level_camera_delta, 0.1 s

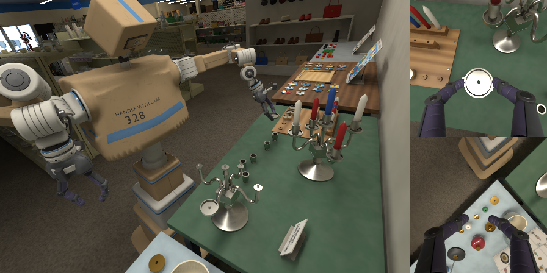R -347 375 351, 0 100 0, 99 0 13, 36, tips 0 -27 146, 0 26 146. L 276 461 875, 47 86 -21, -41 0 -91, 47, tips 0 32 146, 0 -32 146. Base. Camera 637, -6 53 85, 99 12 0

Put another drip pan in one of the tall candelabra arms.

R500500500500500500500i500501500 L475482462501512501485t500491498i500513497 B500500500
